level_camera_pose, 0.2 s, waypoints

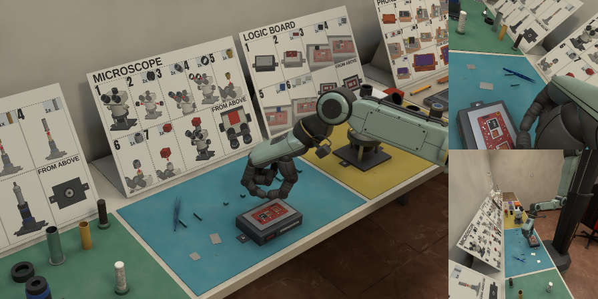R 103 741 973, -3 100 -9, -97 0 26, 0, tips 22 45 128, 25 66 130, 8 53 84, -13 49 75. Camera 790, 1 53 85, 100 -1 0
R526685493497600491403500526000t500500500i500500500m500500500r500500500

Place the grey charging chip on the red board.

R526685491500599489400500499000t500502499i500499499
